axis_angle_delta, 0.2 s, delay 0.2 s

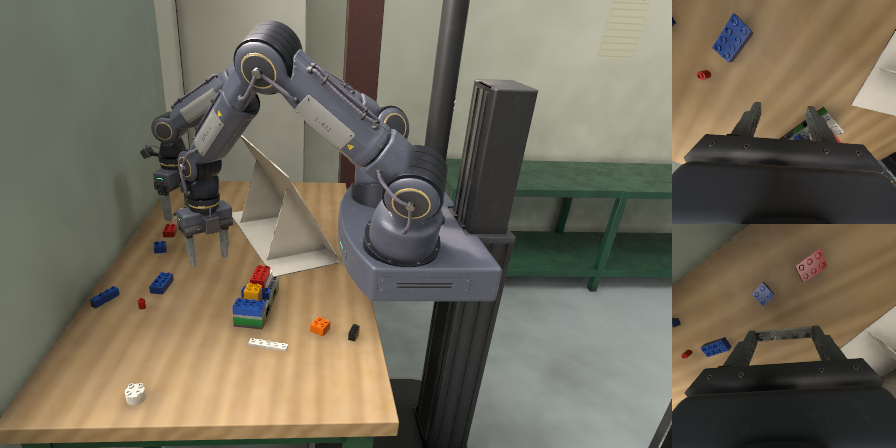R 602 -168 917, 0 0 -100, -39 -92 0, 79. L 484 51 899, -1 0 -100, -85 -53 1, 64. Base. Camera 272 997 1439, -7 -90 -43, -100 6 4

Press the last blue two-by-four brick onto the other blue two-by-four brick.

right position: 0.0 0.0 0.0; gripper: 6.9
left position: 3.9 -0.7 -0.9; rotation: 0.00 0.00 1.00 14.7; gripper: 7.2
base: 0.0 0.0 0.0
